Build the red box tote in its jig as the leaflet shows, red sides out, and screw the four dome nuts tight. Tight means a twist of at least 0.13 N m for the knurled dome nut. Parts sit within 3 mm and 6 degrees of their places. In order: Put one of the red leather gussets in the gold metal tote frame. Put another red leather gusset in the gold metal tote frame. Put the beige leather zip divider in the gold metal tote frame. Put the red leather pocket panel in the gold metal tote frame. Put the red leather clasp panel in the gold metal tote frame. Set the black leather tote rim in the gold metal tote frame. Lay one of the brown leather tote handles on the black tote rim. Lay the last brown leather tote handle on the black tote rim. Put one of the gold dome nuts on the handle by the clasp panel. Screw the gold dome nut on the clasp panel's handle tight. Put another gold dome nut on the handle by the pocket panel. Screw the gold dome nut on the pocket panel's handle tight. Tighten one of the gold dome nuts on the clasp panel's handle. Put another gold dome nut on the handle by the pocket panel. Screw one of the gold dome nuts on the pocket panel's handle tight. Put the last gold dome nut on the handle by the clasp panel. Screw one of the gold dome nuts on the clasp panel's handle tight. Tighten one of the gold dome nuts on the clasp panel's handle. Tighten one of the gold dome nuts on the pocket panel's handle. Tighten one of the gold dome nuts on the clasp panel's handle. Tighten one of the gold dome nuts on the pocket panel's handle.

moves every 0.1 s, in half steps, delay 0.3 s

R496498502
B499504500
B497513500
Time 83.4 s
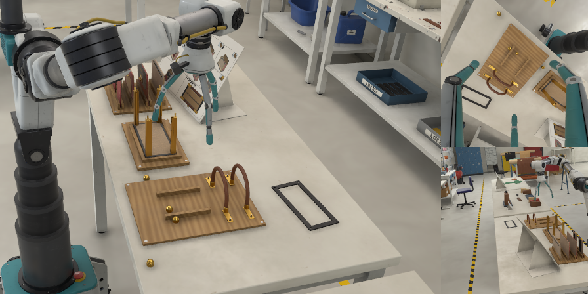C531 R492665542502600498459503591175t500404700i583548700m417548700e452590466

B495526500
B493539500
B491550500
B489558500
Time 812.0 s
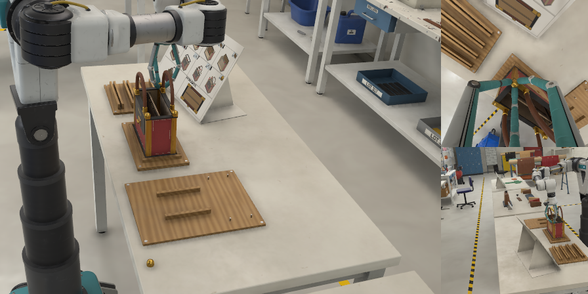C531 R466689645494600496544499410012t500487698i512506699m491506698e496606563

hold
R496498502
Rm515486492
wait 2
R496498500500506500500
R496498500500510498500
R496498500500510498500
Ri477492491
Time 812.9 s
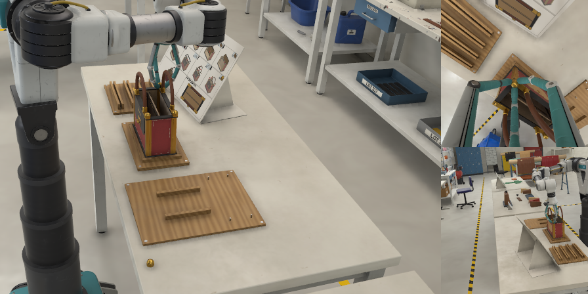C531 R465689645494600496543499410012t500487698i512506699m491505698e496606564

R498498500500504500500
hold
hold
Rt501514495m515485492
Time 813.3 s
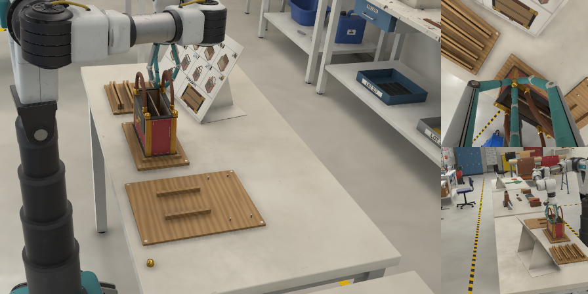C531 R465689645495600497539499408012t500487698i513505699m491506698e496606563

hold
R496498500500504500500
R496498502500510500500
R496498502500512500500
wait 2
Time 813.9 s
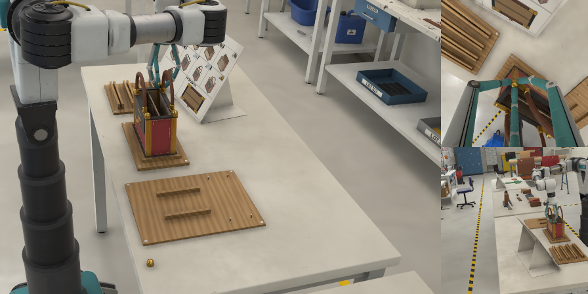C531 R465689645494600497538499408012t500487698i513505699m491505698e496606563

hold
Rt501512496i476492491m518491492
hold
hold
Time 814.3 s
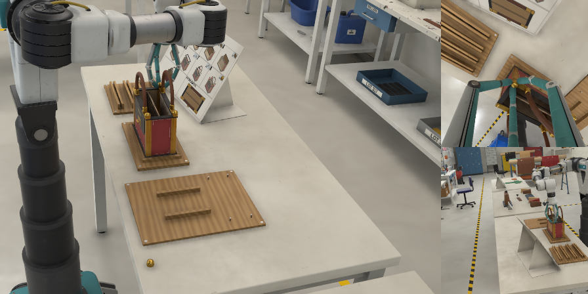C531 R465689645494600497534499406012t500488698i512506699m489501698e496606563

R498498498498506498500t501512496i477491490m519492492
R498498498498510498500
R498498500498510498500
Rt501512496m519493492
R498498500500504500500
hold
Rt501512496m520493491
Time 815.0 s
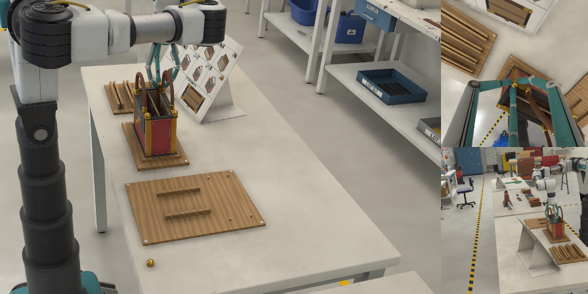C531 R466689645495600497530498405012t500488698i513506699m489502698e496606564

hold
hold
R498498498
Rt501511496m521494491
hold
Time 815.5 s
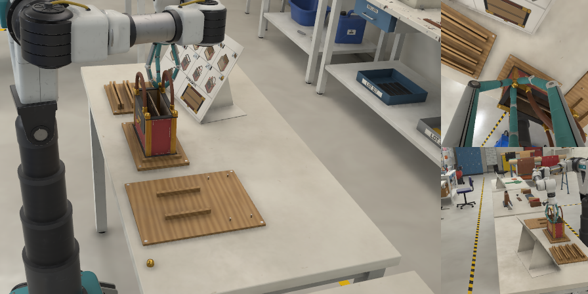C531 R466689645494600497529499404012t500488698i513506699m490503698e496606564

hold
R500498498500506500500
R500498498500510500500
R500498498500510500500
hold
R498498498
hold
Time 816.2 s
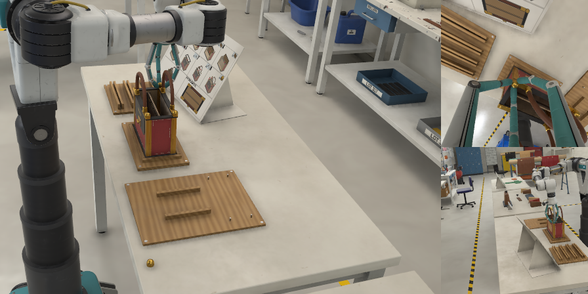C531 R466689645494600497526499403012t500488698i513505699m490504698e496606563

hold
R498498498500506498500t501510496i475493490m521494491
R498498498500512498500
hold
Rt501510497
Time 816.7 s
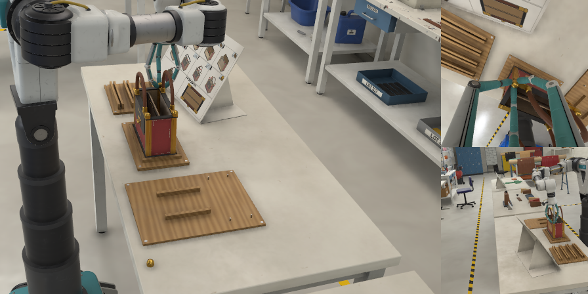C531 R466689645494600497524499403012t500488698i513505699m490504698e496606563

hold
hold
R498498498498506500500
R498498498498512500500
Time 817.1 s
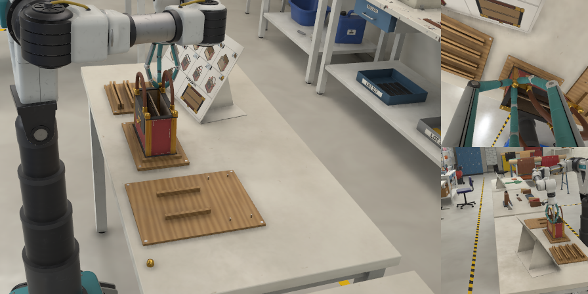C531 R466689645495600497519498402012t500488698i513505699m490505698e496606563

Rt501509497i474495490
R498498498500508500500
hold
hold
hold
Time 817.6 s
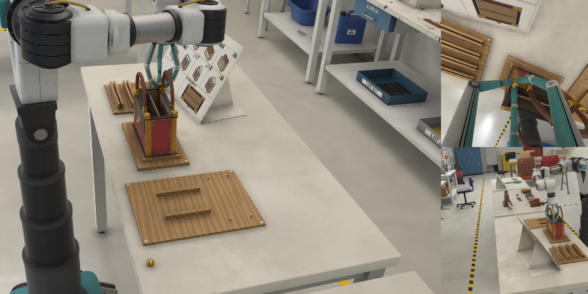C531 R466689645495600497515498401012t500488698i514505699m491505698e496606563

R498498498500506500500t501509498i473496490m520492491
R498498498500512498500
Rt501509498i473497490
Rt501509497
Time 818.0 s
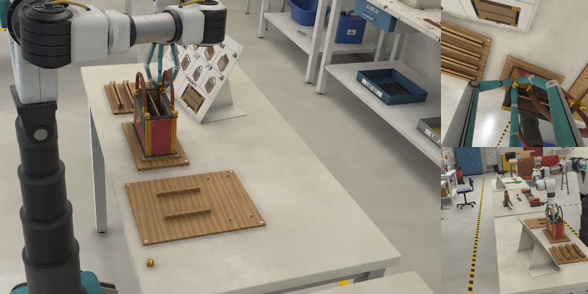C531 R466689645495600497513498401012t500488698i514505699m491505698e496606563

Rt501508497i472498490
Rt501508497m521491491
Rt501508497
Rt501508497
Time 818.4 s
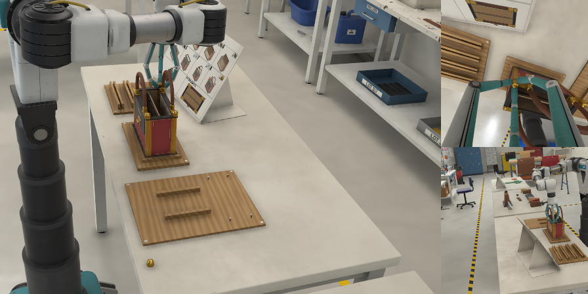C531 R466689645496600497508498400012t500489698i513505699m490506698e496605563

R498498496498504500500t501508497i471499489m521490490
R498498496498510500500t501508497
R498498496498512500500t501508497
Rt501508498
Rt501508498
Rt501508498i471500490
Rt501508497m521489490
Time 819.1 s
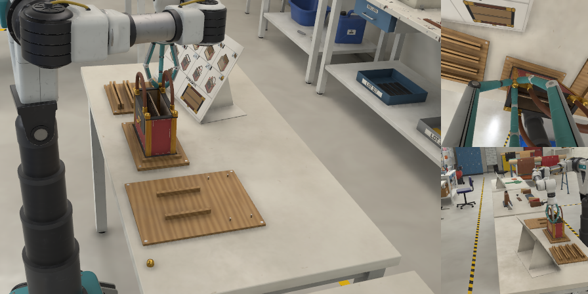C531 R466689644495600497505497400012t500489698i513504698m490506698e496605564

Rt501508497
R496498496500502500500t501508497
R496498496500508500500t501508497i471501489
R496498496500512500500t501508497
Rt501508497m520488490
Rt501508498
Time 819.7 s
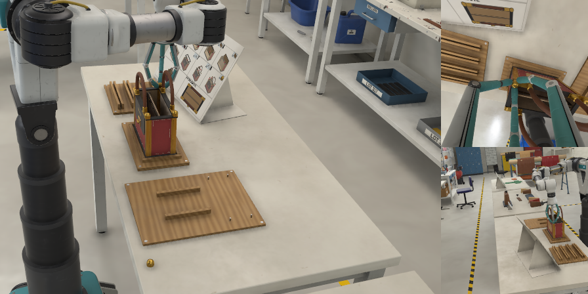C531 R466689644496600497503497400012t500489698i514504699m490506698e496605563

Rt500511496i480491492m517490493
R498496498
Ri480492492
R498498498500502500500i480496493
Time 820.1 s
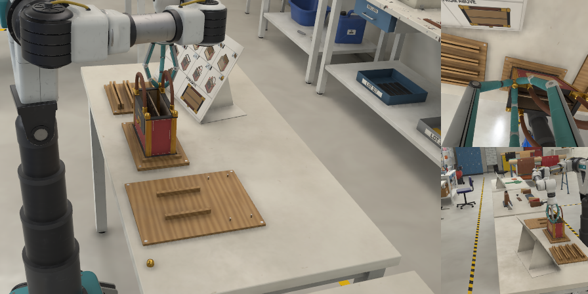C531 R466689644496600497499497400008t500490697i512504698m492505697e496606563

Rm517490492
Ri479497493
hold
Rt500505498i489499497m509495496
Rt500499500i500499500m501500500
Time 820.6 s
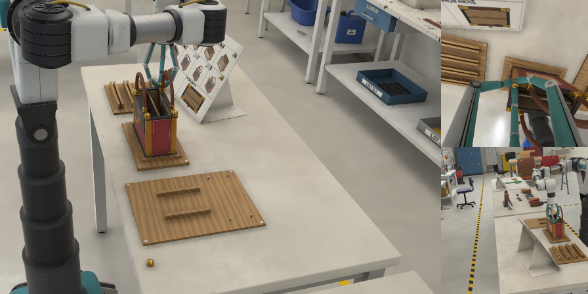C531 R466689644496600497498497400007t500491697i512501697m493505697e496606563

Ri501500500m499500500
Rt500499500i502501500m498501500
Rt500499500i502502500m498501500
Rt500498500i502502500m498502500
Rt500493501i503505501m494503501
Rt500491501i503506501m493504501
Rt500494501i503506501m494503501
Rt500498501
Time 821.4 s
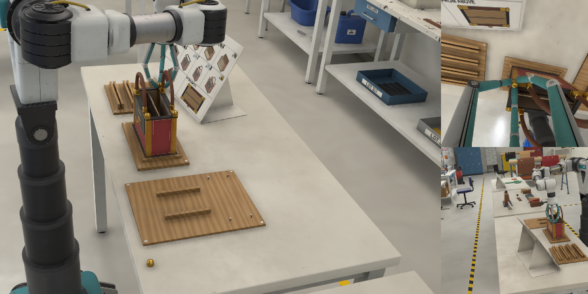C531 R466689644495600497498497400014t500487697i515503698m490507698e496606563

Rt500500501i501502501m498501501
hold
hold
hold
hold
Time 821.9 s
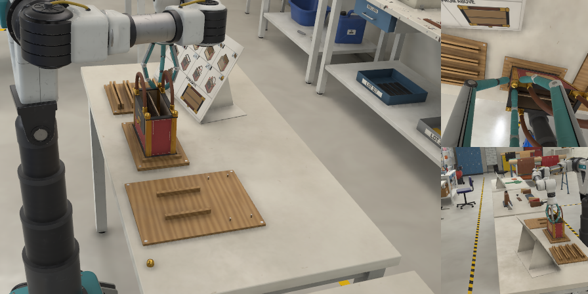C531 R466689644495600497498497400029t500480699i518510700m482511700e496606563

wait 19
R498498500500494500500
R496496500502466500500
R496496500504434498500
R496496500508408497500
R496496498508396497500
R496496498508392499500
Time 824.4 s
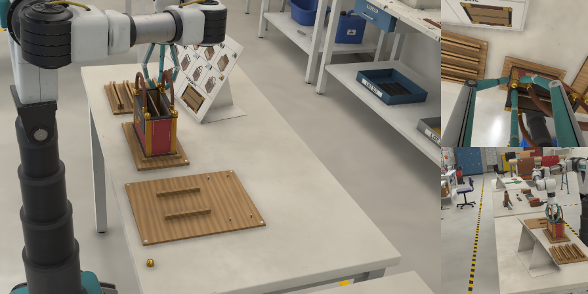C531 R466689644495600497506498400029t500480699i518510700m482511700e496605563

R496496498508396499500
R496496500506424500500
hold
hold
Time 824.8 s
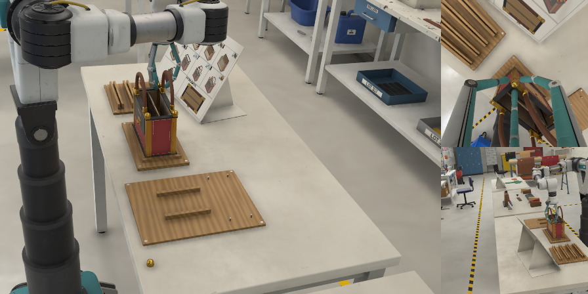C531 R465688645497600500559502419029t500480699i518510700m482511700e497604562

R498498500
hold
hold
Rt500505500i495498500m504497500
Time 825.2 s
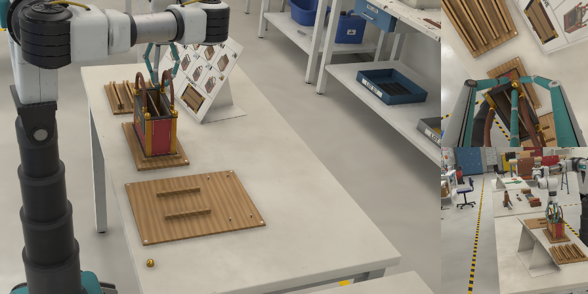C531 R464688646497600501578503437029t500480699i518510700m482511700e498604561

R498498500
R498498500500502498500t500505500i495498500m504497500
Rt500504500i496498500m505498500
Rt500503499i495497498m506498498
R498498500500508500500t500506498i490494496m511495496
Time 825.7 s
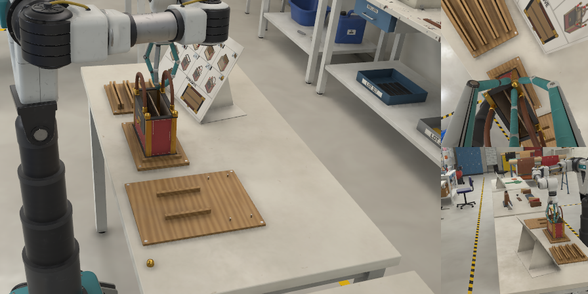C531 R464688646497600501578503437021t500484699i514508700m484508700e498604561

R498498500500544500500t500507497i489493495m512495495
R498498500500586500500i489494496m511498497
R498498500500618500500t500508498i488494496m507498498
R498498500500632500500t500507498i487496496m506496498
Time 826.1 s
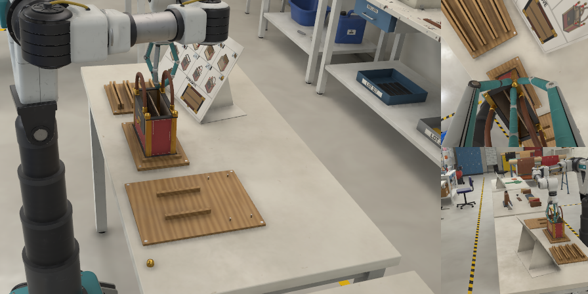C531 R464688646498600501576503435014t500487699i512507699m488505698e498604561

R498498500500636500500i486497496m505494498e500512498
R498498498500630500500m504492498
R496498498500594500500i487501496m504490497
R496498498500554500500t500509497i484502496m506489497
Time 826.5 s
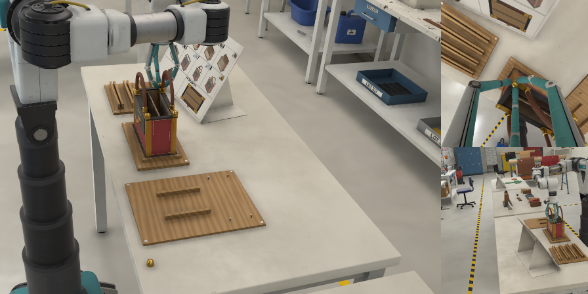C531 R466688645499600503524503403013t500488699i513504699m490508699e498604561

Rt500510496i482504495m507488496
Rt500511496i482504495m510485495
Ri483505496m511484494
Ri483506496m510483494
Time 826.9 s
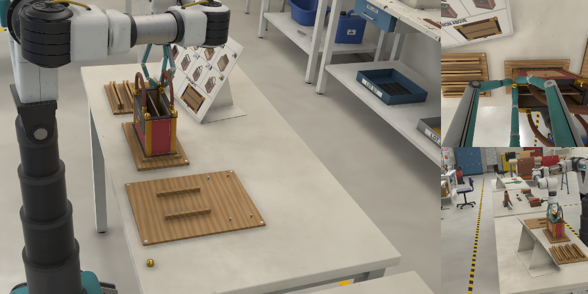C531 R467688643500600503474503403012t500488698i512500698m489508699e498605561

Rt500505498i492501498m505491497
Rt500499500i500499500m500501500
Ri501500500m499501500
Rt500499500i501502500
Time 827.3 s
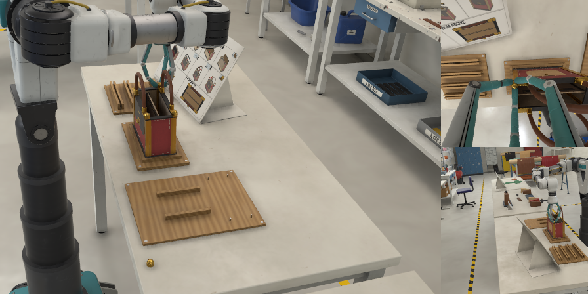C531 R467688643500600503472503404012t500489698i511501698m488508699e498606561

Rt500499500i501503500m498501500
Rt500498500i501503500m497502500
Rt500494500i505508500m496502500
Rt500493500i505510500m496501500
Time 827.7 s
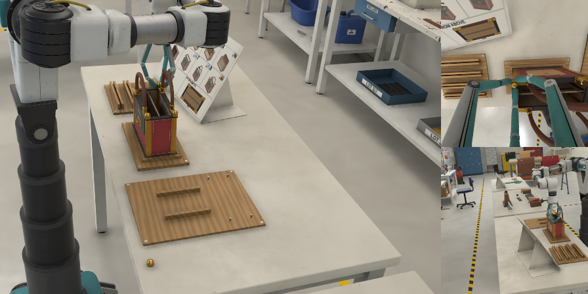C531 R467688643500600503473503404016t500486698i514500699m487509699e498606561

Rt500496501i503508501
Ri501503501
hold
Ri499500500
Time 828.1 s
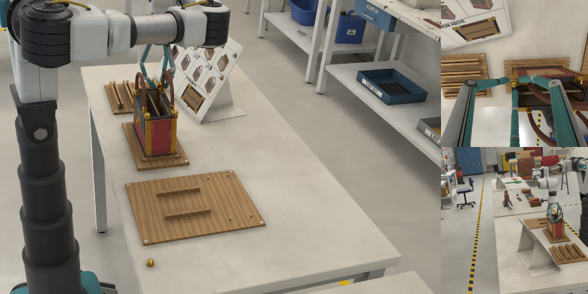C531 R466688643500600503473503404029t500479699i519509699m483511699e498606561

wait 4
R496500502i499499500
hold
hold
hold
R498500500500456500500
R496500500500414500500
R496500502500378500500
R496500502500366500500i501500501
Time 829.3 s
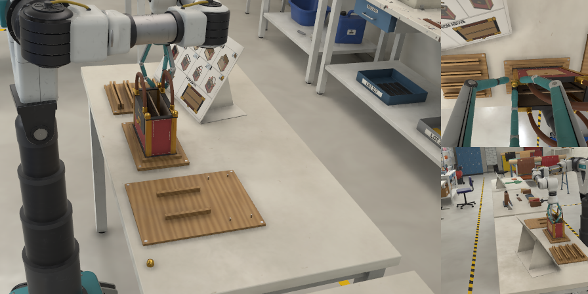C531 R466688643500600503473503404029t500479699i518510699m482511699e498606561

R498498502500362500500i501500500
R498498500500368498500
R498498500500404498500
R496500500500446500500
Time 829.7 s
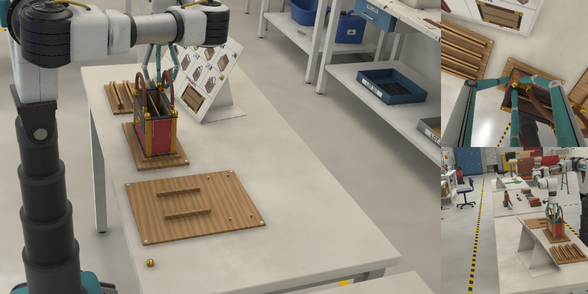C531 R466688645498600502527503404028t500479699i517510700m482511699e498605561

hold
R496500500500494500500
hold
hold
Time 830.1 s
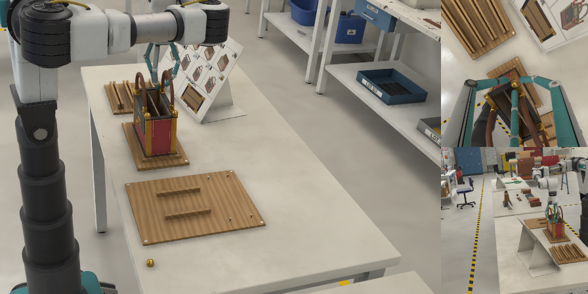C531 R464688646498600501576502435029t500479699i518510699m482511699e498604561

R498498500t500505500i496498500m504498500
R498496500500502500500
Rt500505500i496498500m504498500
Rt500504500i496498500m505498500
